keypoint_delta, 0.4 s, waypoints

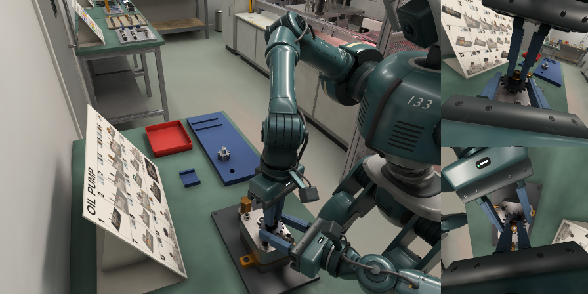R 101 489 439, 0 100 -1, -75 -1 -66, 12. L 104 515 436, -75 13 65, 66 1 75, 54. Base. Camera 631, -1 57 82, 100 2 0

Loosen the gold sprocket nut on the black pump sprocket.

R499499500473500506527500496 L500500500494500494505500507 B500500500
